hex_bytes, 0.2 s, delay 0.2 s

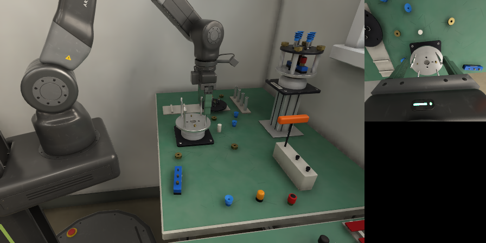R 72 315 650, 0 100 -1, 12 -1 -99, 92. Base. Camera 1259, 0 51 86, 100 1 0

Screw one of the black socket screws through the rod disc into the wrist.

8968B55978028096D487F800800800
